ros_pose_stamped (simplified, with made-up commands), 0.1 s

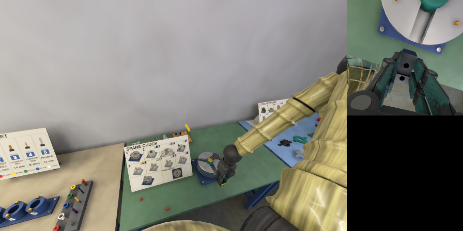R 354 -449 121, 0 0 -100, -10 -99 0, 26. Base. Camera 131 -36 833, 76 -33 -57, -40 -92 0
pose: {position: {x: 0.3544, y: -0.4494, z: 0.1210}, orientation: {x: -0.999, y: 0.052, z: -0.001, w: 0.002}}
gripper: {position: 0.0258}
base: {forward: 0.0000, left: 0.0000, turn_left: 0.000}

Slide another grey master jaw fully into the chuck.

pose: {position: {x: 0.3604, y: -0.4510, z: 0.1130}, orientation: {x: -0.997, y: 0.074, z: -0.001, w: 0.004}}
gripper: {position: 0.0000}
base: {forward: 0.0001, left: 0.0000, turn_left: 0.000}
